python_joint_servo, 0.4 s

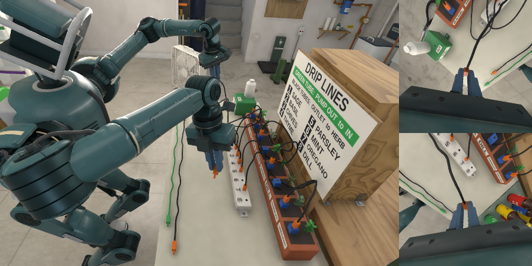R joints 131 35 -113 93 -72 89 -11, 499 -198 1011, 22 -13 -97, 85 -45 26, 11. L joints 128 44 -111 83 -77 94 -27, 531 294 1025, 21 12 -97, -86 -45 -25, 11. Torso joints 250. Base. Camera 429 -582 1435, 4 77 -64, 100 -1 6
right.servo_j([2.295, 0.619, -1.978, 1.626, -1.256, 1.557, -0.189])
right.gripper.move(0.011)
left.servo_j([2.236, 0.762, -1.933, 1.450, -1.348, 1.643, -0.472])
left.gripper.move(0.011)
torso.move(0.250)
base.move(0.000, 0.000, 0.000)

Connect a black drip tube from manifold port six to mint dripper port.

right.servo_j([2.231, 0.570, -1.962, 1.375, -1.272, 1.378, -0.163])
right.gripper.move(0.000)
left.servo_j([2.137, 0.576, -1.890, 1.093, -1.300, 1.451, -0.421])
left.gripper.move(0.000)
torso.move(0.249)
